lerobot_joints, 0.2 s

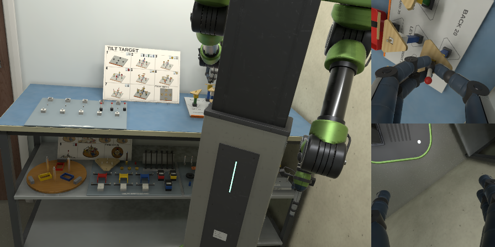R joints 0 -47 123 0 -104 0, 129 -221 758, 20 0 -98, 98 0 20, 126, tips 0 -75 146, 12 74 147, -12 74 147. L joints 11 52 50 -13 -90 -151, 696 347 989, -36 -21 -91, 66 64 -41, 2, tips 0 10 144, 12 -11 145, -12 -8 145. Torso joints 653. Base. Camera -1010 -96 1509, 86 28 -42, 36 -93 12
{"right_j1.pos": -0.2, "right_j2.pos": -47.5, "right_j3.pos": 122.9, "right_j4.pos": 0.0, "right_j5.pos": -103.5, "right_j6.pos": 0.0, "right_grip.pos": 100, "right_thumb_x.pos": 0.0, "right_thumb_y.pos": -74.9, "right_thumb_z.pos": 145.6, "right_index_x.pos": 11.5, "right_index_y.pos": 73.7, "right_index_z.pos": 146.7, "right_middle_x.pos": -11.5, "right_middle_y.pos": 73.7, "right_middle_z.pos": 146.7, "left_j1.pos": 11.1, "left_j2.pos": 51.5, "left_j3.pos": 49.8, "left_j4.pos": -12.6, "left_j5.pos": -90.0, "left_j6.pos": -151.3, "left_grip.pos": 2, "left_thumb_x.pos": 0.0, "left_thumb_y.pos": 9.6, "left_thumb_z.pos": 144.4, "left_index_x.pos": 11.5, "left_index_y.pos": -11.2, "left_index_z.pos": 145.3, "left_middle_x.pos": -11.5, "left_middle_y.pos": -7.6, "left_middle_z.pos": 145.3, "t1.pos": 652.9, "forward.pos": 0.0, "left.pos": 0.0, "turn_left.pos": 0.0}

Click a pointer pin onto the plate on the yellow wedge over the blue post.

{"right_j1.pos": -0.1, "right_j2.pos": -47.5, "right_j3.pos": 122.9, "right_j4.pos": 0.0, "right_j5.pos": -103.6, "right_j6.pos": 0.0, "right_grip.pos": 100, "right_thumb_x.pos": 0.0, "right_thumb_y.pos": -74.8, "right_thumb_z.pos": 145.6, "right_index_x.pos": 11.5, "right_index_y.pos": 73.6, "right_index_z.pos": 146.8, "right_middle_x.pos": -11.5, "right_middle_y.pos": 73.6, "right_middle_z.pos": 146.8, "left_j1.pos": 10.5, "left_j2.pos": 48.0, "left_j3.pos": 56.5, "left_j4.pos": -13.6, "left_j5.pos": -90.8, "left_j6.pos": -151.2, "left_grip.pos": 0, "left_thumb_x.pos": 0.0, "left_thumb_y.pos": -0.6, "left_thumb_z.pos": 140.2, "left_index_x.pos": 11.5, "left_index_y.pos": 2.1, "left_index_z.pos": 139.6, "left_middle_x.pos": -11.5, "left_middle_y.pos": -2.6, "left_middle_z.pos": 143.3, "t1.pos": 652.8, "forward.pos": 0.0, "left.pos": 0.0, "turn_left.pos": 0.0}
